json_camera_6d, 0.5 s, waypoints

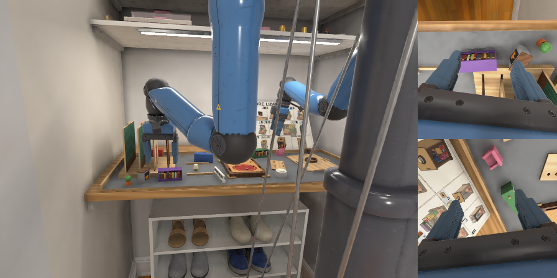R 331 -44 1096, -16 92 35, -8 34 -94, 83. L -156 65 731, -1 95 32, -100 -3 6, 80. Base. Camera 328, 2 -98 -22
{"right": {"position": [0.331, -0.044, 1.096], "rotation": [0.983, 0.180, -0.016, -0.077, 0.338, -0.938], "gripper": 0.083}, "left": {"position": [-0.156, 0.065, 0.731], "rotation": [-0.069, 0.323, -0.944, -0.998, -0.030, 0.063], "gripper": 0.080}, "base": [0.000, 0.000, 0.000]}

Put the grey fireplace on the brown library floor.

{"right": {"position": [0.327, -0.030, 1.076], "rotation": [0.957, -0.003, 0.290, 0.281, 0.256, -0.925], "gripper": 0.079}, "left": {"position": [-0.203, 0.067, 0.729], "rotation": [-0.184, 0.420, -0.889, -0.983, -0.061, 0.175], "gripper": 0.077}, "base": [0.000, 0.000, 0.000]}
